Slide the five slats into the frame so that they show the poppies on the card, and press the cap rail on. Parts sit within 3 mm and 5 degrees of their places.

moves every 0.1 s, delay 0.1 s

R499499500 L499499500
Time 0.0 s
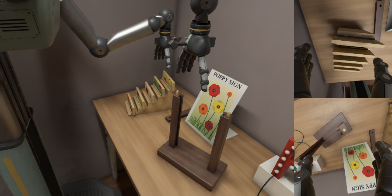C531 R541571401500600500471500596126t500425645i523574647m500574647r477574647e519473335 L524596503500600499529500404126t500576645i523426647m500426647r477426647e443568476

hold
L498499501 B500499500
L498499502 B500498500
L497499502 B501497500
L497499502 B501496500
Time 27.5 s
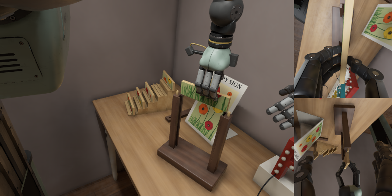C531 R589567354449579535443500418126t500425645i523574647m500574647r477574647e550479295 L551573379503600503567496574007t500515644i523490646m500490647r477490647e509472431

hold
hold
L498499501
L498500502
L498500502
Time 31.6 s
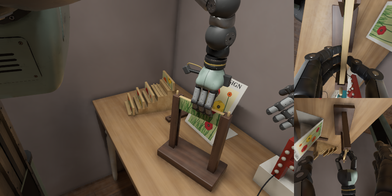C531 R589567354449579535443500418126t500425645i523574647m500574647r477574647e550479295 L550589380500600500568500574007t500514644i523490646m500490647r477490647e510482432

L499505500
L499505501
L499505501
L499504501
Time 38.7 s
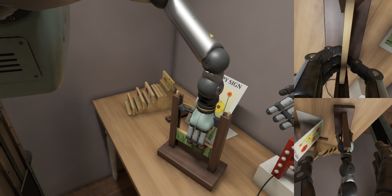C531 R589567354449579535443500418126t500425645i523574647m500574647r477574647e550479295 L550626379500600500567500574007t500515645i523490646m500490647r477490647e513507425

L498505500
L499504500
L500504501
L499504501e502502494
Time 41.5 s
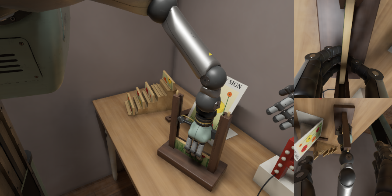C531 R589567354449579535443500418126t500425645i523574647m500574647r477574647e550479295 L550639379500600500568500573007t500515645i523490646m500490647r477490647e512518421

Lt500491496i500506497m500506497r500505498
Lt500496499i500502499m500502499r500502499
Lt500501500i500499500m500499500r500499500
hold
Lt500501500i500499500m500499500r500499500
Lt500501500i500499500m500499500r500499500
Lt500503500i500497500m500497500r500497500
Lt500507500i500493500m500493500r500492500
Lt500508500i500491500m500490500r500491500
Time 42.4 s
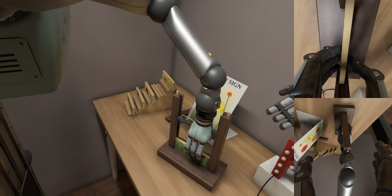C531 R589567354449579535443500418126t500425645i523574647m500574647r477574647e550479295 L550639379500600500568500573012t500517645i523488647m500488647r477487647e512518421

L498499501t500506500
Lt500502500i500495500
Lr500498500
L499499500
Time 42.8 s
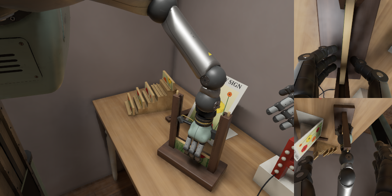C531 R589567354449579535443500418126t500425645i523574647m500574647r477574647e550479295 L550639379500600500568500573028t500524645i523479647m500478647r477479647e512518421

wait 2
L499496500
L499492500
L499488501
L498484501
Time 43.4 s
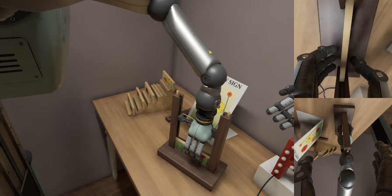C531 R589567354449579535443500418126t500425645i523574647m500574647r477574647e550479295 L550637379500600500568500573028t500524645i523478647m500478647r477478647e512517421

L499481502
L501479503
L506480509
L512482515
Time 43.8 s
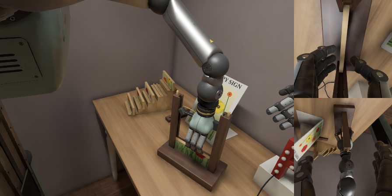C531 R589567354449579535443500418126t500425645i523574647m500574647r477574647e550479295 L550629380500600500568500573028t500524645i523478647m500478647r477478647e512512425

L518485522
L522487527
L519488532
L513486537
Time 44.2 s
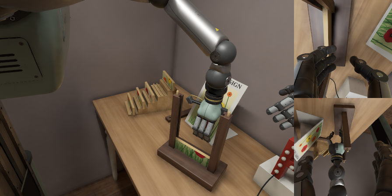C531 R590567354449579535443500418126t500425645i523574647m500574647r477574647e550479295 L559623390500600500568500573028t500524645i523478647m500478647r477478647e512507428

L498487537
L482491535e488488529
L473493534500501500500e483487533
L469493533501503499500e482489533
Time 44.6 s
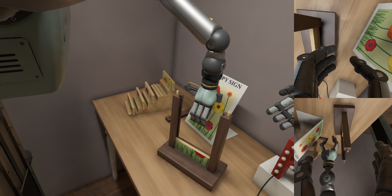C531 R590567354449579535443500418126t500425645i523574647m500574647r477574647e550479295 L557618406500600500568500573028t500524645i523478647m500478647r477478647e508502438

L467494531501505499500e477490534
L467494529501506498500e474499535
L467494528501507498500e470500535
L467494528501507499500e470501531
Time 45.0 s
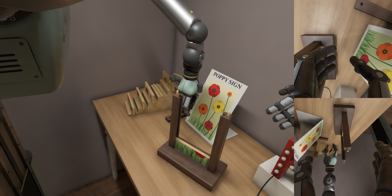C531 R589567354449579535443500418126t500425645i523574647m500574647r477574647e550479295 L543616420503600502574497568028t500524645i523478647m500478647r477478647e497498455

L467495528501507499500e467503530
L467498527501507498500
L466500528502507498500
L467500529502507498500e463502523
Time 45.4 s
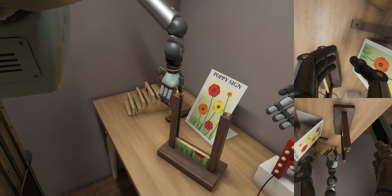C531 R589567354449579535443500418126t500425645i523574647m500574647r477574647e550479295 L528614433506600503580494559028t500524645i523478647m500478647r477478647e482498469

L465501528501507498500e456505524
L463501527501507498500
L464500526501507498500e453504518
L465499526501507498500e451504515
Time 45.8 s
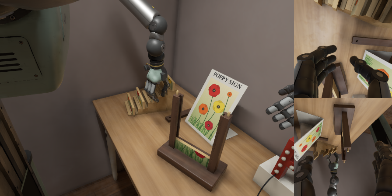C531 R589567354449579535443500418126t500425645i523574647m500574647r477574647e550479295 L513615445509599504586490550028t500524645i523478647m500478647r477478647e462498479

L465499526501507498500e452503510
L466498526502507498500
L466499527502507498500
L467499528501507498500
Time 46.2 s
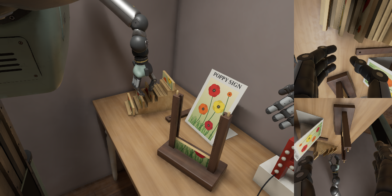C531 R589567354449579535443500418126t500425645i523574647m500574647r477574647e550479295 L498615457513599505591486540028t500524645i523478647m500478647r477478647e439499485

L466501528501507499500
L467504526501507498500
L472511522501506498500
L477519517501505499500
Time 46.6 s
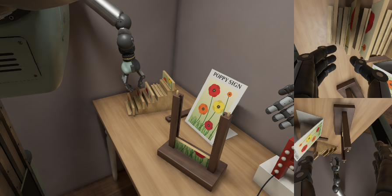C531 R589567354449579535443500418126t500425645i523574647m500574647r477574647e550480296 L484616470516599504594483530028t500524645i523478647m500478647r477478647e418499484

L486523511501503499500
L491526506
L495525501
L497521499
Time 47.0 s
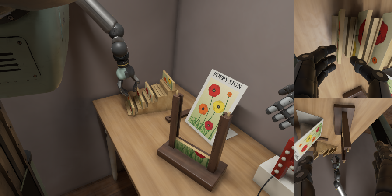C531 R589567354449579535443500418126t500425645i523574647m500574647r477574647e550480296 L478628474517598504595483526028t500524645i523478647m500478647r477478647e415500484

L498517499e512510500
L499514499e509510500
L498511498
L500506499
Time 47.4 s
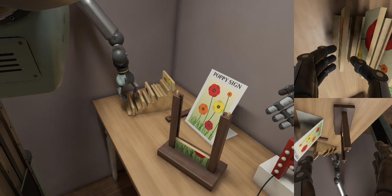C531 R589567354449579535443500418126t500425645i523574647m500574647r477574647e550480296 L478635474517598504595482526028t500524645i523478647m500478647r477478647e420504484

L499503499
hold
hold
hold
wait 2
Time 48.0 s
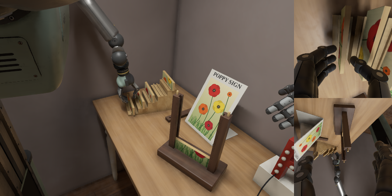C531 R589567354449579535443500418126t500425645i523574647m500574647r477574647e550480296 L478637474517598504595482526028t500524645i523478647m500478647r477478647e422505484

L500499498
hold
L500499498
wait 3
L499501499
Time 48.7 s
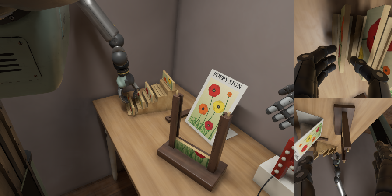C531 R589567354449579535443500418126t500425645i523574647m500574647r477574647e550480296 L478637474517598504595482526028t500524645i523478647m500478647r477478647e422505484

L499503499
L499504499
L499504499501501500500
L499505498
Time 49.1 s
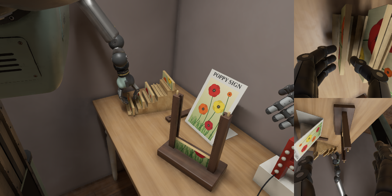C531 R589567354449579535443500418126t500425645i523574647m500574647r477574647e550480296 L478639474517598505595482526028t500524645i523478647m500478647r477478647e423505484

L500505498
L500505499
L499505499
L499504499
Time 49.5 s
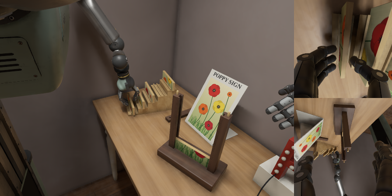C531 R589567354449579535443500418126t500425645i523574647m500574647r477574647e550480296 L478641474517598505595482526028t500524645i523478647m500478647r477478647e425507484

L499504499
L500504499
L500505499
L500504499
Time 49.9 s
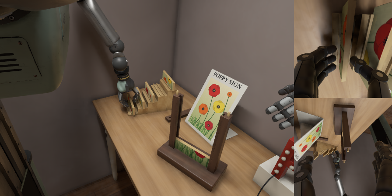C531 R589567354449579535443500418126t500425645i523574647m500574647r477574647e550480296 L478644474517598505595482526028t500524645i523478647m500478647r477478647e426508484

L499502499
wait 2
Lt500499500i500501500m500502500r500501500
Lt500495500i500504500m500505500r500505500
Lt500494500i500505500m500506500r500506500
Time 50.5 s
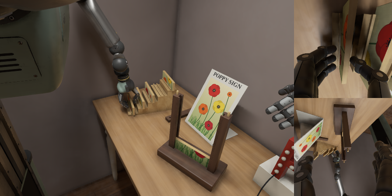C531 R589567354449579535443500418126t500425645i523574647m500574647r477574647e550480296 L478645474517598505595482525028t500524645i523478647m500478647r477478647e427509484

Li500505500m500506500r500506500
Lt500494500i500505500m500506500r500506500
Lt500494500i500505500m500506500r500506500
Lt500494500i500505500m500506500r500506500
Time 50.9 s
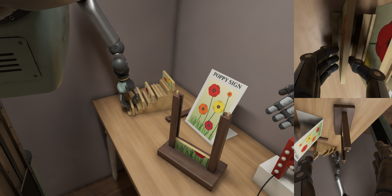C531 R589567354449579535443500418126t500425645i523574647m500574647r477574647e550480296 L478645474517598505595482525016t500518645i523483647m500484647r477485647e427509484

Lt500494500i500505500m500507500r500506500
Lt500500499i500505500m500502499r500501499
Lt500500499i500502500
Lt500493497i500502499m500505498r500504498
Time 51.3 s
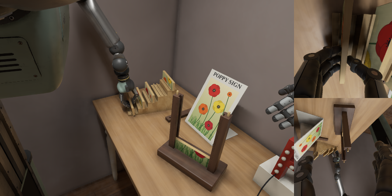C531 R589567354449579535443500418126t500425645i523574647m500574647r477574647e550480296 L478645474517598505595482525009t500515646i523488647m500489648r477489648e427509484

Lt500487495i500503498m500507498r500506498
Lt500483493i500505497m500509497r500508497
Lt500485494
Li500506497r500508497
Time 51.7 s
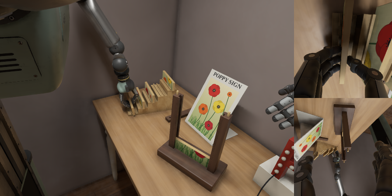C531 R589567354449579535443500418126t500425645i523574647m500574647r477574647e550480296 L478645474517598505595482525007t500514645i523488646m500489647r477489647e427509484

hold
Li500506498
hold
L500497499
L500494499
L499489498
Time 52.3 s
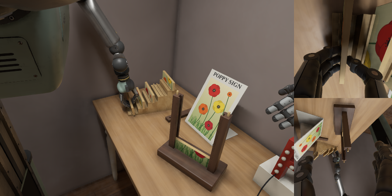C531 R589567354449579535443500418126t500425645i523574647m500574647r477574647e550480296 L478644474517598505595482525007t500514645i523488646m500489647r477489647e427509484

L498486498
L498482499
L498479498
L498476499
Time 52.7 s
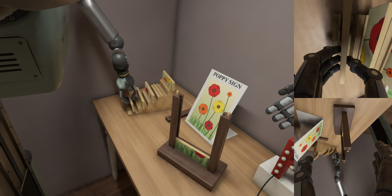C531 R589567354449579535443500418126t500425645i523574647m500574647r477574647e550480296 L478638474517598505595482526007t500514645i523488646m500489647r477489647e423506484

L499472500
L499468499
L499464499500499500500
L499460498499497501500
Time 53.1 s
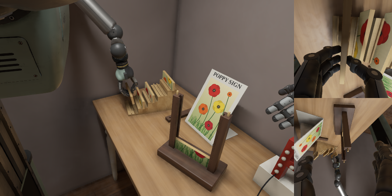C531 R589567354449579535443500418126t500425645i523574647m500574647r477574647e550480296 L477625474517598505595482526007t500514645i523488646m500489647r477489647e415501483

L500456497499496502500
L502455495499495502500
L503456493499495501500
L507459490499495501500
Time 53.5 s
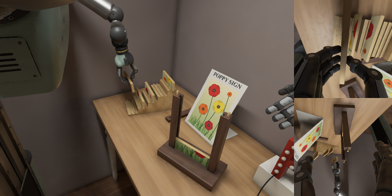C531 R589567354449579535443500418126t500425645i523574647m500574647r477574647e550480296 L478606473515599505593484532007t500514645i523488646m500489647r477489647e405496481

L513462488499495502500
L519466485499495502500
L524470481499495502500
L527475478500495502500
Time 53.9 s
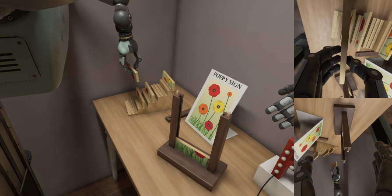C531 R589567354449579535443500418126t500425645i523574647m500574647r477574647e550480296 L484591467513599504591486539007t500514645i523488646m500489647r477489647e407495482

L528480477500495502500
L529481476499495501500e546499506
L530481475499495501500e548496504
L530482476499495502500e548492501
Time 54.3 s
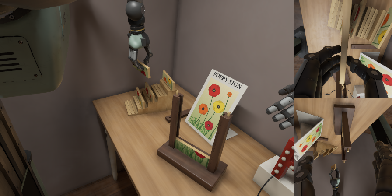C531 R589567354449579535443500418126t500425645i523574647m500574647r477574647e550479296 L496583459511599504588488546007t500514645i523488646m500489647r477489647e424495485

Re499503503 L529481475499495502500e549487498
L529482474499495501500i500507497m500510496r500507498e546481495
L527484474499495501500e545477491
L526485473499495502500e544475489
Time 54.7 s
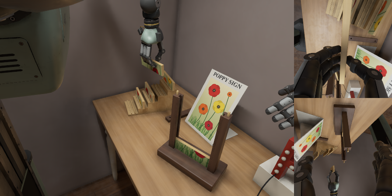C531 R589567354449579535443500418126t500425645i523574647m500574647r477574647e550480295 L510575447508600504584491553007t500514645i523488646m500489647r477489647e443490484

L526486471499495501500e545474484
L525488469499495501500e543473481
L523489468499495501500e541474478
L522490465499495501500e540473474
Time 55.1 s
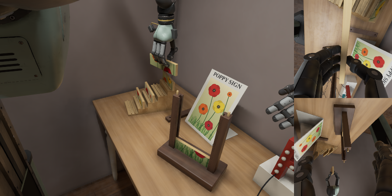C531 R589567354449579535443500418126t500425645i523574647m500574647r477574647e550479295 L522569435505600503580494560007t500514645i523488646m500489647r477489647e462478478

L521490463499495501500e538475472
L520492461499495501500e537485472
L518495460499495501500e536494472
L517498461499496501500
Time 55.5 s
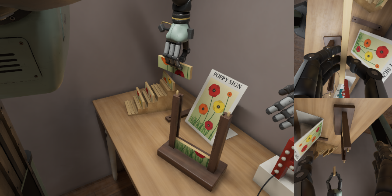C531 R589567354449579535443500418126t500425645i523574647m500574647r477574647e550479295 L532566419503600502575496566007t500514645i523488646m500489647r477489647e478468467

L517499462499496501500
L518498461499495501500
L517498460499495501500
L516498461499496501500
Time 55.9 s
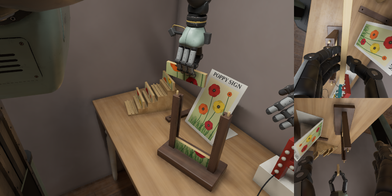C531 R589567354449579535443500418126t500425645i523574647m500574647r477574647e550479295 L540566402501600501570498571007t500514645i523488646m500489647r477489647e492468455

L515499463e523501469
L513500467499499500500e520499469
L511500471e515493471
L508504476e513495473
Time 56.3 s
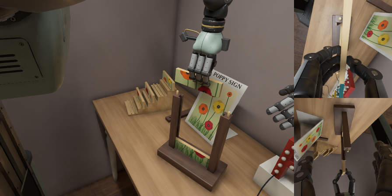C531 R590567354449579535443500418126t500425645i523574647m500574647r477574647e550479295 L547566386500600500568500574007t500514645i523488646m500489647r477489647e502468441

L506509482
L503513490
L501514495
L499511498
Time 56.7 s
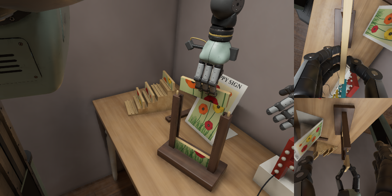C531 R589567354449579535443500418126t500425645i523574647m500574647r477574647e550479295 L550570379500600500568500574007t500514645i523488646m500489647r477489647e507468433

L498507499
L498503500
hold
L499499500
